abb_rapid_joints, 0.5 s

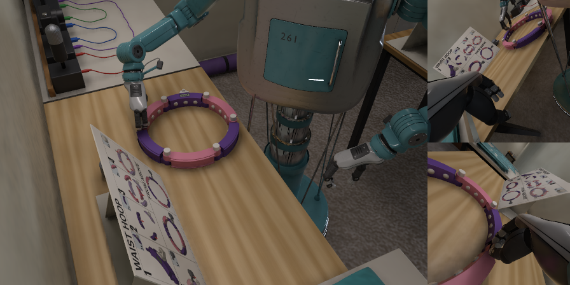R joints -34 31 35 111 69 -62 -50, 259 -449 59, -1 -2 -100, 89 45 -2, 12, tips 15 34 124, 22 58 125, 4 64 125. L joints 67 64 -96 123 65 -34 -7, 350 174 118, 0 0 -100, -37 93 0, 32, tips 15 -23 124, 22 -70 126, 4 -71 126. Torso joints 355. Base. Camera 1073 71 897, -67 -23 -70, -33 94 0
T_ROB_R: MoveAbsJ [-34.0,30.9,35.1,111.2,69.4,-62.4,-49.5], vmax, fine, tool0;
T_ROB_R: g_MoveTo 11.8;
T_ROB_R: Set_thumb [15.3,34.1,124.0];
T_ROB_R: Set_index [21.6,58.3,124.9];
T_ROB_R: Set_middle [4.1,63.5,125.3];
T_ROB_L: MoveAbsJ [66.9,64.0,-96.2,122.7,65.4,-34.2,-6.7], vmax, fine, tool0;
T_ROB_L: g_MoveTo 32.3;
T_ROB_L: Set_thumb [15.1,-23.3,124.5];
T_ROB_L: Set_index [21.6,-70.4,125.9];
T_ROB_L: Set_middle [4.2,-70.8,125.7];
Set_torso [354.6];
Set_base [0.0,0.0,0.0];

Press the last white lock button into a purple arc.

T_ROB_R: MoveAbsJ [-34.6,30.6,35.5,111.7,69.5,-62.3,-49.6], vmax, fine, tool0;
T_ROB_R: g_MoveTo 0.3;
T_ROB_R: Set_thumb [16.2,40.7,121.9];
T_ROB_R: Set_index [20.5,55.3,123.9];
T_ROB_R: Set_middle [4.8,58.5,123.3];
T_ROB_L: g_MoveTo 32.4;
T_ROB_L: Set_thumb [15.3,-22.7,124.5];
T_ROB_L: Set_middle [3.7,-70.1,125.6];
